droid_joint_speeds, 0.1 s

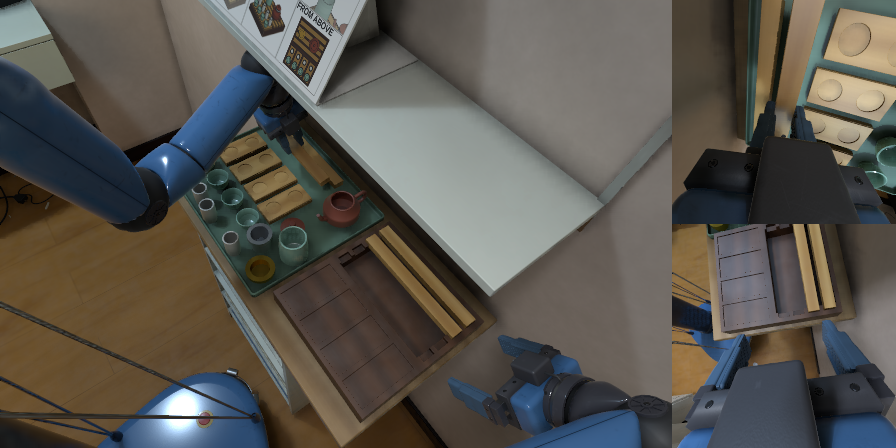R joints -2 37 61 40 -108 -100, 595 -60 164, -23 60 -76, 93 35 0, 94. L joints 42 11 94 5 -92 -111, 441 517 75, 22 8 -97, -91 -34 -24, 23. Torso joints 785. Base. Camera 314 -169 778, 19 53 -83, 96 -27 5

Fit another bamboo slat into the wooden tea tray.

[0.00, -0.01, 0.01, 0.00, -0.01, 0.00, 0.00, 0.00, -0.38, 0.59, 0.21, 0.25, 0.03, 0.80, 0.000, 0.000, 0.000, 0.00]
